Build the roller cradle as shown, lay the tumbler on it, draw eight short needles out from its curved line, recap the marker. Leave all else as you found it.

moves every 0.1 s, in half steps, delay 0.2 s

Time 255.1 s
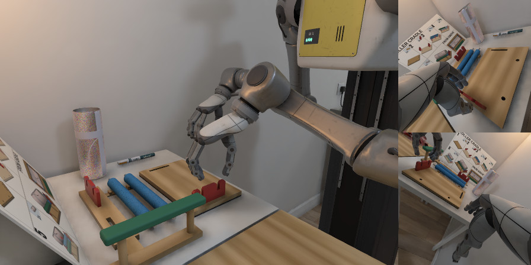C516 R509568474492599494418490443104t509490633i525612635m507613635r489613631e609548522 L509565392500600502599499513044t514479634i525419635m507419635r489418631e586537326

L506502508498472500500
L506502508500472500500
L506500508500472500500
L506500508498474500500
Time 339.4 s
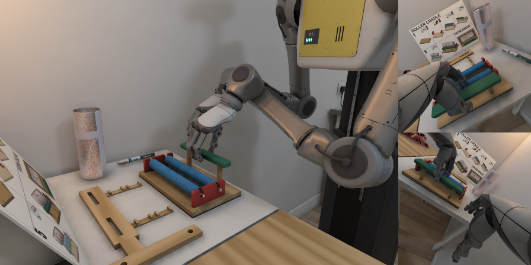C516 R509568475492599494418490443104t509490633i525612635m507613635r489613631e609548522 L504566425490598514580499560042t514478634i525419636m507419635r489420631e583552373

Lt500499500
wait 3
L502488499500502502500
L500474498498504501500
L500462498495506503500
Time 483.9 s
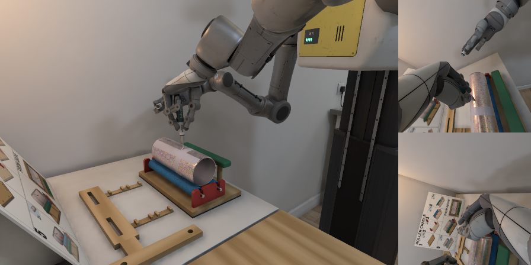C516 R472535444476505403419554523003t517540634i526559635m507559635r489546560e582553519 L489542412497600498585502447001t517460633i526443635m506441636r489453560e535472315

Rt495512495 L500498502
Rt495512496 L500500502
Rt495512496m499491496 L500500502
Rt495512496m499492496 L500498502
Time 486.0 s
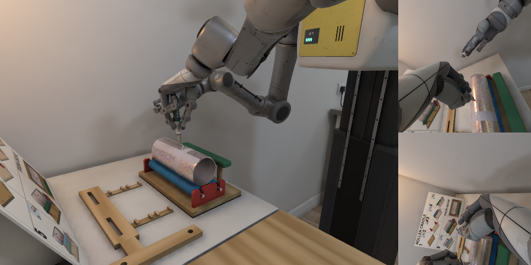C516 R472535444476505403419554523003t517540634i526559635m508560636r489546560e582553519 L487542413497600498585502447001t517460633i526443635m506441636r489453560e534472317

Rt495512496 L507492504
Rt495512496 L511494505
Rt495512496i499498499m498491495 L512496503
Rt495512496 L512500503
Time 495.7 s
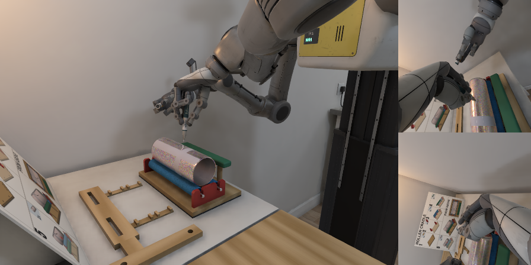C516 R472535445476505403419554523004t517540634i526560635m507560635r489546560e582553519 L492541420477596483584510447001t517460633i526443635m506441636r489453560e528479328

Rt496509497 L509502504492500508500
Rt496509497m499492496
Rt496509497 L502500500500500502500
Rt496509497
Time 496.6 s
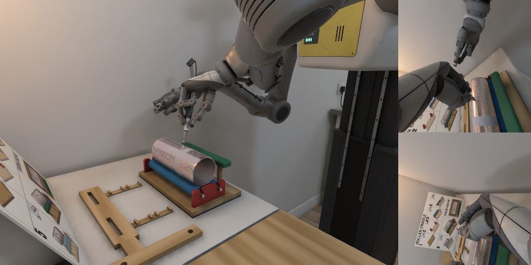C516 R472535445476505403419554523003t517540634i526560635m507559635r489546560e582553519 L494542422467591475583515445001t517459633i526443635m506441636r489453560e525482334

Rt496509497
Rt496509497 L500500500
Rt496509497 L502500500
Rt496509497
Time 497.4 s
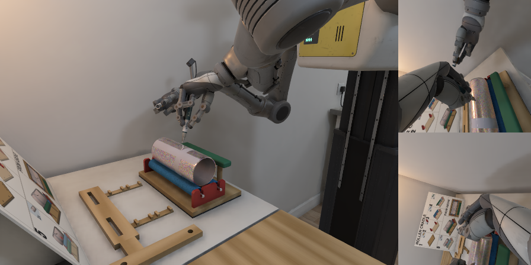C516 R472535445476505403419554523003t517540634i526560635m507559635r489546560e582553519 L493543422467591475583515445001t517459633i526443635m506441636r489453560e525483334

Rt496509497
Rt496509497 L500500500
Rt496509497
Rt496509497
Rt496509497 L502500499
Rt496509497
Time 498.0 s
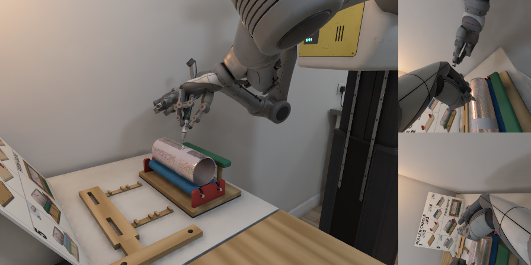C516 R472535445476505403419554523003t517540634i526560635m507559635r489546560e582553519 L493543423467591475583515445001t517459633i526443635m506441636r489453560e525483334

Rt496509497 L502500499
Rt496509497
Rt496509497i499498499 L502500500
Rt496509497
Rt496509497m500493497 L502500499
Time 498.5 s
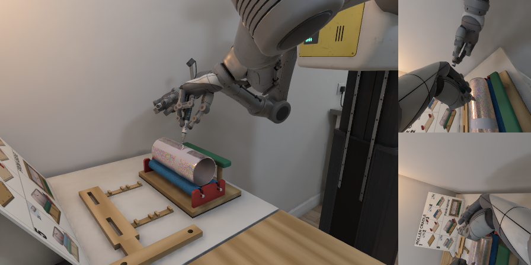C516 R472535445476505403419554523003t517540634i526560635m507559635r489546560e582553519 L493544422467591475583515445001t517459633i526443635m506441636r489453560e525483334

Rt496509497 L502498499
Rt496509497
Rt496509497
Rt496509497
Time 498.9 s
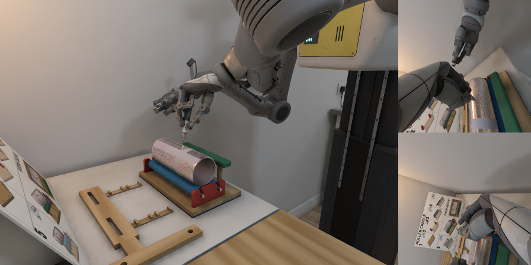C516 R472535445476505403419554523004t517540634i526560635m507560635r489546560e582553519 L493544423467591475583515445001t517459633i526443635m506441636r489453560e525483334

Rt496509497
Rt496509497
Rt496509497
Rt496509497
Rt496509497
Rt496509497 L502500499
Rt496509497
Rt496509497 L500498498500500498500
Rt496509497 L497498497503500497500
Rt496509497 L495496497505500495500
Rt496509497 L495496495505500495500
Rt496509497 L495496495503500495500
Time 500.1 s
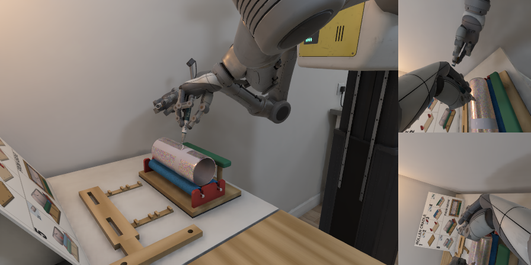C516 R472535445476505403419554523004t517540634i526560635m507560636r489546560e582553519 L492544422468592476583514446001t517459633i526443635m506441636r489453560e526483334

Rt496509497 L495496497503500495500
Rt496509497 L495498497505500495500
Rt496509497 L497498497505500495500
Rt496509497 L497496495505500495500
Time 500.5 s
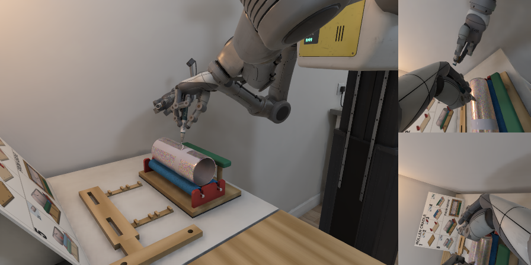C516 R472535445476505403419554523004t517540634i526560635m507560636r489546560e582553519 L491543422473594478583512446001t517459633i526443635m506441636r489453560e526481332

Rt496509497 L495496495505500495500
Rt496509497 L493496496505500495500
Rt496509497 L495498497503500495500
Rt496509497 L495498497503500495500
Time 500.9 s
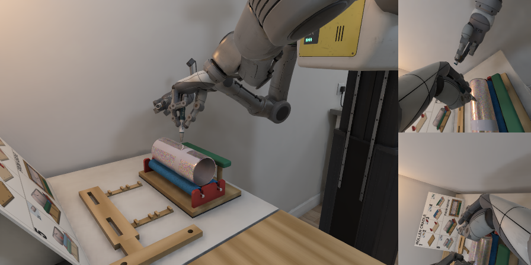C516 R472535445476505403419554523004t517540634i526560635m507560636r489546560e582553519 L490543421477596482584511446001t517459633i526443635m506441636r489453560e527480329

Rt496509497 L495496497506500493500
Rt496509497 L495496497505500495500
Rt496509497 L497498495505500495500
Rt496509497 L497498497505500495500
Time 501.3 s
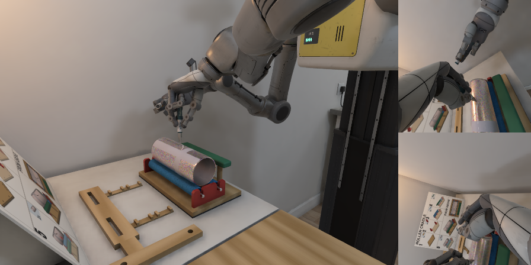C516 R472535445476505403419554523004t517540634i526560635m507560636r489546560e582553519 L488542421481597485584508447001t517459633i526443635m506441636r489453560e528479328

Rt496509497 L495498497505500495500
Rt496509497 L495498497505500495500
Rt496509497 L495498495503500495500
Rt496509497 L497498497503500497500
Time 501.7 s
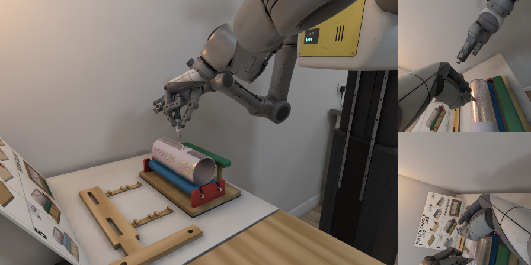C516 R472535444476505403419554523004t517540634i526560635m507560636r489546560e582553519 L487542420485598489585507447001t517459633i526443635m506441636r489453560e529478326

Rt496509497
Rt496509497
Rt496509497
Rt496509497
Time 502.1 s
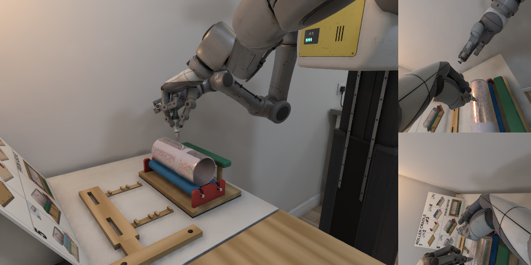C516 R472535444476505403419554523004t517540634i526560635m507560636r489546560e582553519 L486542420488599491585505447001t517459633i526443635m506441636r489453560e529477325

Rt496509497m499492496 L502498499
Rt496509497 L502496499
Rt496509497 L502494500
Rt496509497 L502492500
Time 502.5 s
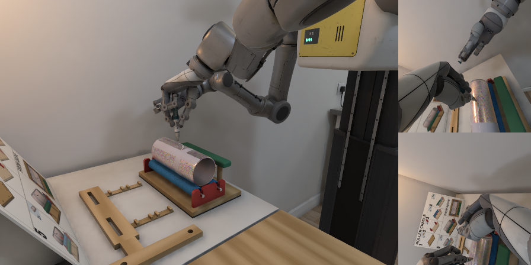C516 R472535445476505403419554523003t517540634i526560635m507560635r489546560e582553519 L486542420488599491585505447001t517459633i526443635m506441636r489453560e529477325

Rt496509497 L505492503
Rt496509497 L507494504497500503500
Rt496509497 L509498504494500507500
Rt496509497 L513500507491500510500
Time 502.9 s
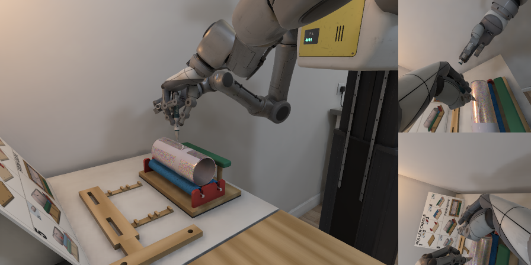C516 R472535444476505403419554523003t517540634i526560635m507559635r489546560e582553519 L486541420488599491585506447001t517459633i526443635m506441636r489453560e529477325

Rt496509497 L514500510491500512500
Rt496509497 L516500512491500512500
Rt496509497 L516502512491500510500
Rt496509497 L516504510491500510500
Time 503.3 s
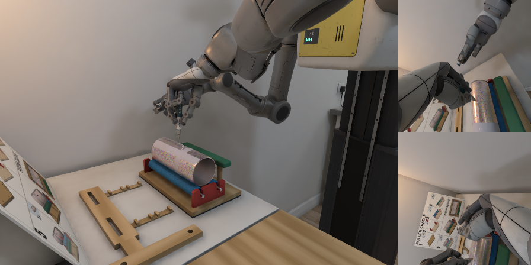C516 R472535445476505403419554523003t517540634i526560635m507559635r489546560e582553519 L488541422480597485584509447001t517459633i526443635m506441636r489453560e528478328

Rt496509497 L514504510491500512500
Rt496509497 L512504509489500512500e487506528
Rt496509497 L510504509491500510500
Rt496509497 L509504504494500507500
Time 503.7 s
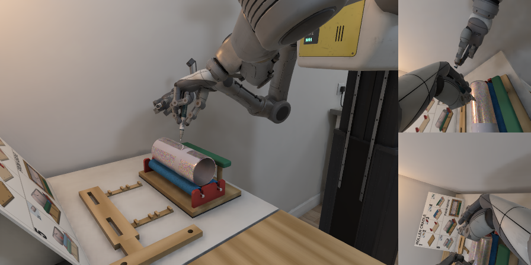C516 R472535445476505403419554523003t517540634i526560635m507559635r489546560e582553519 L491542424472594479583513446001t517459633i526442635m506441636r489453560e526482333

Rt496509497 L506502501497500503500
Rt496509497
Rt496509497 L502498499
Rt496509497
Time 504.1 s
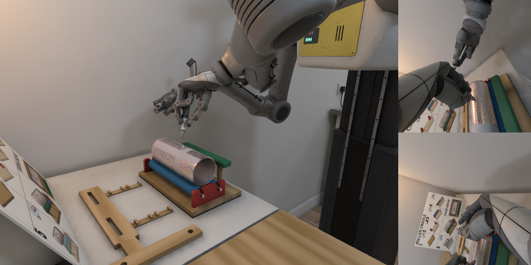C516 R472535445476505403419554523003t517540634i526560635m507559635r489546560e582552519 L491542425468591475583514446001t517459633i526442635m506441636r489453560e524483336

Rt496509497
Rt496509497
Rt496509497m500493497 L501498496
Rt496509497
Rt496509497 L501500496
Rt496509497 L500500498
Rt496509497
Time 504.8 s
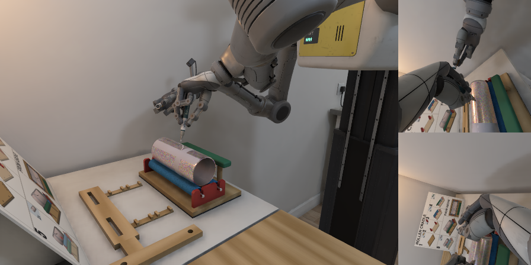C516 R472535445476505403419554523004t517540634i526560635m507560635r489546560e582552519 L491542425468591475583514446001t517459633i526442635m506441636r489453560e525483336

Rt496509497
Rt496509497
Rt496509497 L502500499
Rt496509497
Rt496509497
Rt496509497
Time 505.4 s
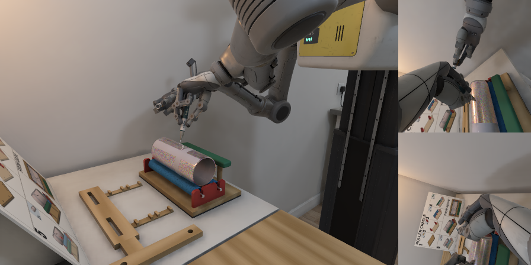C516 R472535445476505403419554523004t517540634i526560635m507560636r489546560e582552519 L491543424468591475583514446001t517459633i526442635m506441636r489453560e525483336

Rt496509497
Rt496509497
Rt496509497 L500500498
Rt496509497
Rt496509497 L502500499
Rt496509497
Rt496509497
Rt496509497 L502500499
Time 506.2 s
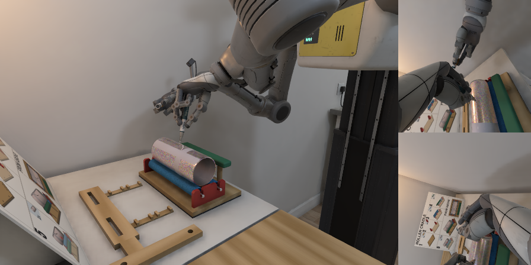C516 R472535445476505403419554523004t517540634i526560635m507560636r489546560e582552519 L491543424468591475583514446001t517459633i526442635m506441636r489453560e525483336

Rt496509497
Rt496509497 L502500499
Rt496509497 L502500499
Rt496509497 L500500500
Rt496509497 L502498499
Rt496509497 L502498499
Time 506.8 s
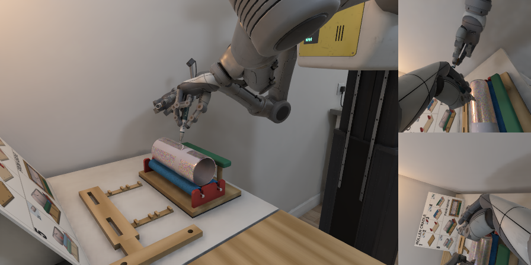C516 R472535445476505403419554523004t517540634i526560635m507560636r489546560e582552519 L491543424468591475583514446001t517459633i526443635m506441636r489453560e525483335

Rt496509497
Rt496509497
Rt496509497
Rt496509497m499492496
Rt496509497
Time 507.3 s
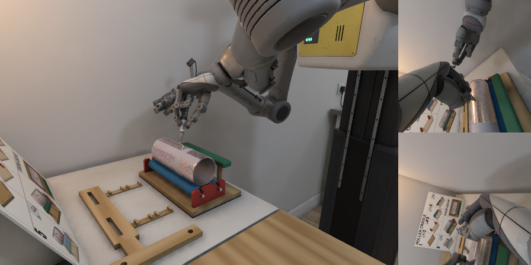C516 R472535445476505403419554523004t517540634i526560635m507560636r489546560e582552519 L491543424468591475583514446001t517459633i526442635m506441636r489453560e525483335

Rt496509497
Rt496509497
Rt496509497
Rt496509497
Rt496509497 L500498500
Rt496509497 L497498497503500497500
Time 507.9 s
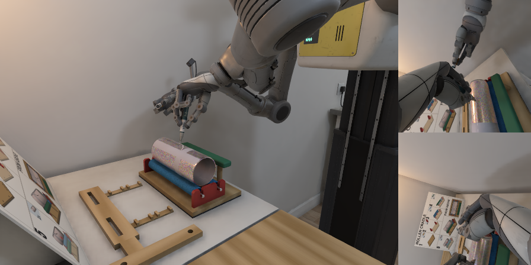C516 R472535445476505403419554523003t517540634i526560635m507559635r489546560e582552519 L491543424468591475583514446001t517459633i526442635m506441636r489453560e525483335

Rt496509497 L495496495506500493500
Rt496509497 L493496494506500493500
Rt496509497 L495496495506500493500
Rt496509497 L495496495505500495500
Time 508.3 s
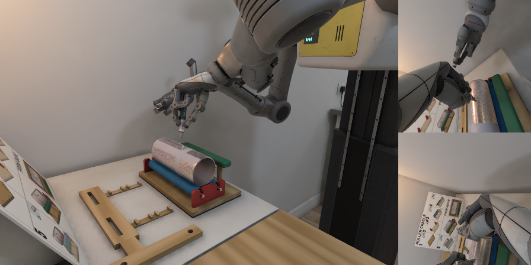C516 R472535445476505403419554523003t517540634i526560635m507559635r489546560e582552519 L490543424471593477583513446001t517459633i526442635m506441636r489453560e525483334

Rt496509497 L495496495505500495500
Rt496509497 L493496496506500493500
Rt496509497 L493496494506500493500
Rt496509497 L495496495506500493500
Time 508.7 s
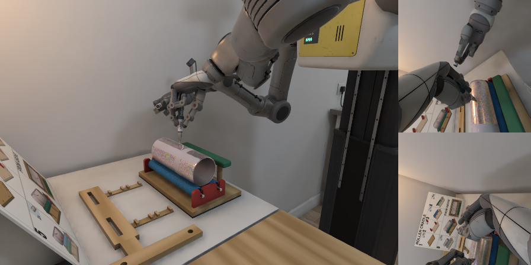C516 R472535445476505403419554523003t517540634i526560635m507559635r489546560e582552519 L488543423476595481584511446001t517459633i526442635m506441636r489453560e526481332

Rt496509497 L495496495505500495500
Rt496509497 L493498494505500495500
Rt496509497 L495498495506500493500
Rt496509497m500493497 L495498495506500493500
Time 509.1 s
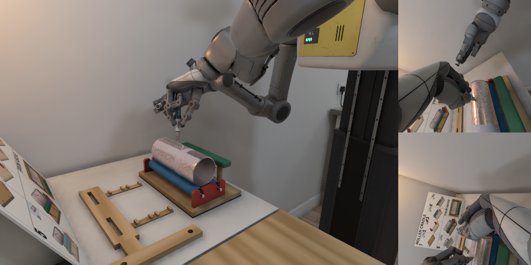C516 R472535445476505403419554523003t517540634i526560635m507559635r489546560e582552519 L487542422480597485584509447001t517459633i526442635m506441636r489453560e527480329

Rt496509497 L495498497506500493500
Rt496509497 L495496497506500493500
Rt496509497 L493498494505500495500
Rt496509497 L493498494505500495500
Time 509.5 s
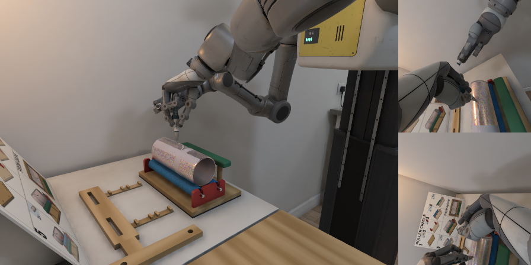C516 R472535445476505403419554523004t517540634i526560635m507560636r489546560e582552519 L485542421486598489585506447001t517459633i526442635m506441636r489453560e528478327

Rt496509497 L495498495506500493500
Rt496509497 L495498495506500493500
Rt496509497 L497498497
Rt496509497 L500498498502500499500
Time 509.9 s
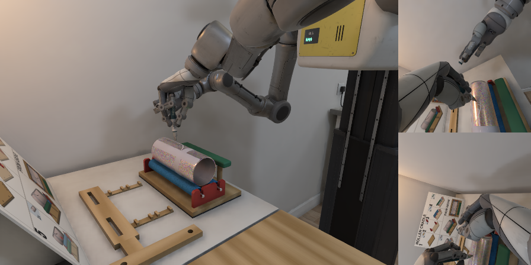C516 R472535445476505403419554523004t517540634i526560635m507560636r489546560e582552519 L484542421491599493585504447001t517459633i526442635m506441636r489453560e529477325

Rt496509497
Rt496509497
Rt496509497
Rt496509497 L502498500
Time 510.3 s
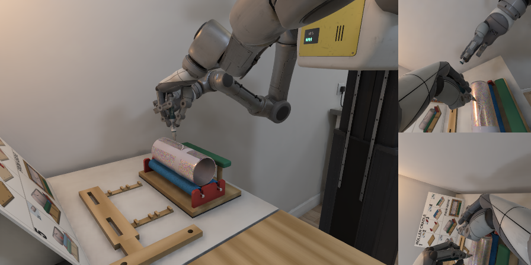C516 R472535445476505403419554523004t517540634i526560635m507560636r489546560e582552519 L483542420492600494585504447001t517459633i526442635m506441636r489453560e530477324

Rt496509497 L502496500
Rt496509497 L502492500
Rt496509497 L502490499
Rt496509497 L504492499500500502500
Rt496509497 L508494502497500503500
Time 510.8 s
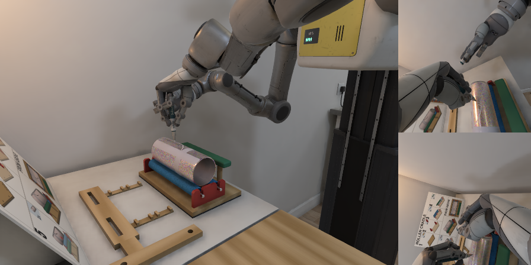C516 R472535445476505403419554523004t517540634i526560635m507560636r489546560e582552519 L483541420492600494585504447001t517459633i526442635m506441636r489453560e530476324

Rt496509497 L512496503495500505500
Rt496509497 L513498505494500507500
Rt496509497 L515498506494500509500
Rt496509497i499499500 L517498504494500509500
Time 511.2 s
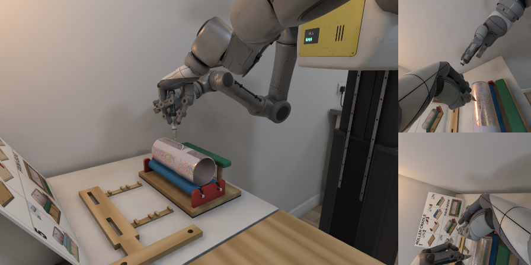C516 R472535444476505403419554523004t517540634i526560635m507560636r489546560e582552519 L484540421490599493585505447001t517459633i526442635m506441636r489453560e529476325

Rt496509497 L517500504492500508500
Rt496509497 L516502504492500508500
Rt496509497i500497499 L516504504494500509500
Rt496509497 L517504504494500509500
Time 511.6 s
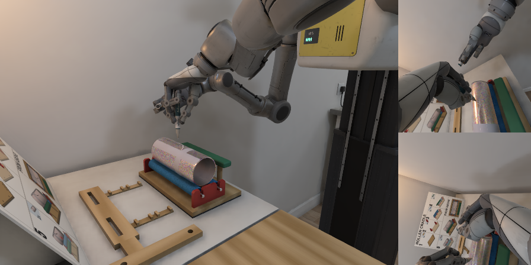C516 R472535444476505403419554523004t517540634i526560636m507560636r489546560e582552519 L487540421484598488585507447001t517459633i526442635m506441636r489453560e528478327

Rt496509497 L514502501494500507500
Rt496509497i499498499 L510502500495500505500
Rt496509497m499492496
Rt496509497 L504500501
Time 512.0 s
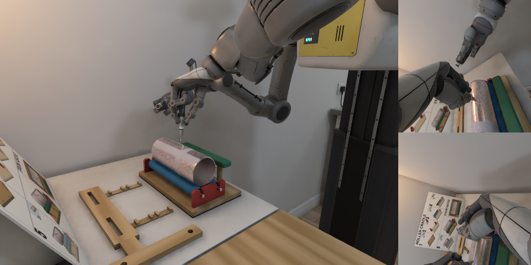C516 R472535445476505403419554523004t517540634i526560635m507560636r489546560e582552519 L490541422478596483584510447001t517459633i526442635m506441636r489453560e528481329

Rt496509497
Rt496509497
Rt496509497
Rt496509497
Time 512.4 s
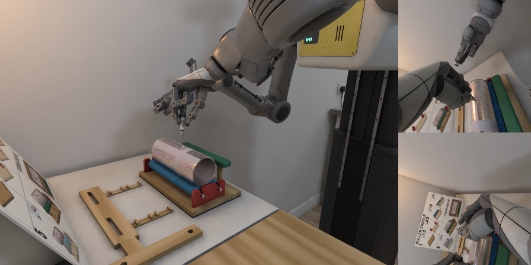C516 R472535445476505403419554523004t517540634i526560635m507559635r489546560e582552519 L490541422477596482584510447001t517459633i526442635m506441636r489453560e528481330

Rt496509497 L504500501
Rt496509497 L504502501
Rt496509497 L502502500e498498501
Rt496509497 L502502500
Rt496509497
Rt496509497
